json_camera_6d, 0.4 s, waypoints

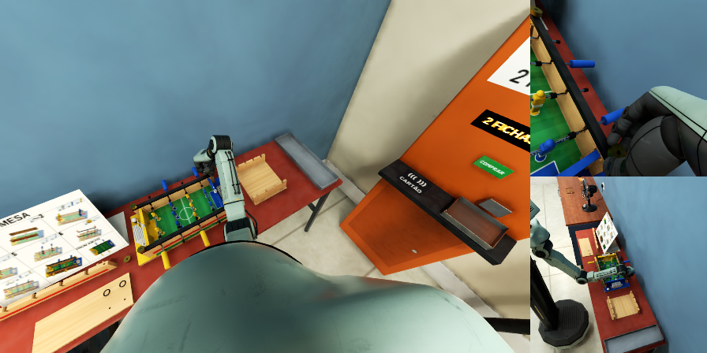R -287 -22 895, 0 59 81, -88 -38 28, 16, tips 21 37 148, 31 71 149, 8 74 149, -13 50 68. Base. Head -23 54. Camera 815, 0 -59 -80
{"arm": {"position": [-0.287, -0.022, 0.895], "rotation": [-0.474, 0.714, -0.516, -0.881, -0.381, 0.281], "gripper": 0.016, "thumb": [0.021, 0.037, 0.148], "index": [0.031, 0.071, 0.149], "middle": [0.008, 0.074, 0.149], "ring": [-0.013, 0.050, 0.068]}, "base": [0.000, 0.000, 0.000], "head": [-0.394, 0.935]}

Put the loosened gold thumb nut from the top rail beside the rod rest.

{"arm": {"position": [-0.287, -0.024, 0.896], "rotation": [0.120, 0.802, -0.585, -0.993, 0.095, -0.073], "gripper": 0.002, "thumb": [0.020, 0.050, 0.145], "index": [0.030, 0.068, 0.148], "middle": [0.008, 0.067, 0.147], "ring": [-0.013, 0.051, 0.068]}, "base": [0.000, 0.000, 0.000], "head": [-0.394, 0.935]}
